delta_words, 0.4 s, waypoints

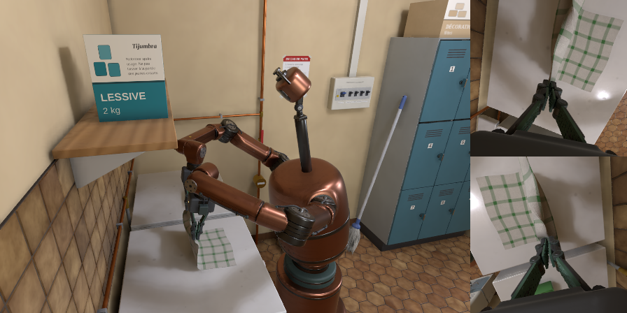R -210 717 1107, -16 98 -12, -95 -18 -27, 2. L -153 718 908, -19 98 1, 95 18 27, 3. Camera 890, 0 39 92, 100 0 0

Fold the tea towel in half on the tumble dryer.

R left 18 down 34 near 4 tipaway 0 close 2 L left 18 down 34 near 3 tipaway 0 open 2
